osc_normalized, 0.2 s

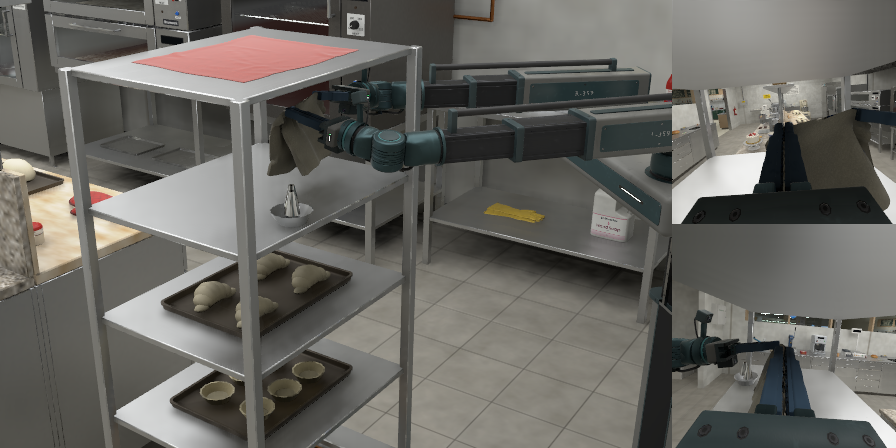R 803 -34 1496, 69 69 20, 71 -71 0, 3. L 873 63 1487, 69 -71 17, -72 -70 0, 2. Camera 1069 1814 1954, -15 -91 -38, -99 16 -1

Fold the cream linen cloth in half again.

[0.102, -0.094, -0.091, -0.078, 0.071, 0.000, 1.00, 0.098, -0.097, -0.088, 0.068, 0.076, -0.012, 0.99]
